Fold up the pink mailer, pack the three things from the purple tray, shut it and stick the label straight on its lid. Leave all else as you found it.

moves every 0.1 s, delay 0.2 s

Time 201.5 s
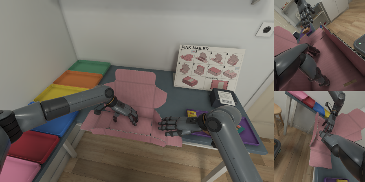C541 R554640328504600497415505552029t558603574i533643597m506653602r478644597e589624241 L485653360501600501401501513096t518508622i529395624m506393624r482393621e406582301 E509541

R505516517496509494500
R501519514496508495500
R495520511497507496500 Lt500499500
R490518507498506497500
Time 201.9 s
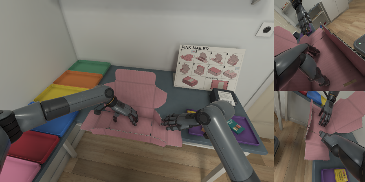C541 R556646335512599490423515562029t558603574i533643597m506653602r478644597e588623246 L485653360501600501401501513096t518508622i529395624m506393624r482393621e406582301 E509541

R489509500500504498500
R489502495500502499500 Lm500505502
R488500493500502500500
R487500494500502500500
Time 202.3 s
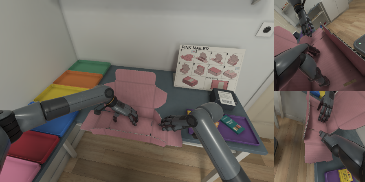C541 R552650335514598487428519567029t558603574i533643597m506653602r478644597e586624246 L485653360501600501401501513096t518508622i529395624m506393624r482393621e407582301 E509541

R485500494500503500500
R483500495499504500500m500501499
R481500496499504499500
R480500498499505499500m500501498
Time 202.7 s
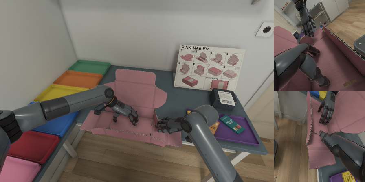C541 R546650332513598487432519571029t558603574i533643597m506653601r478644597e583625245 L485653360501600501401501512096t517508622i529395624m506393625r482393621e406582301 E509541

R479501499499506499500
R479502500499507499500m500501498
R479502502499508499500m500499500
R479502504499509500500m500499501
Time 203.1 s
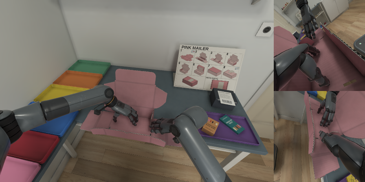C541 R537650331514598484439521577029t558603574i533643597m506654600r478644597e578626245 L485653360501600501401501512096t517508622i529395624m506393625r482393621e406582301 E509541

R480503505498509500500
R481504506498508499500e491499509
R483504507499508499500e498497511
R485503507499508499500e498497511
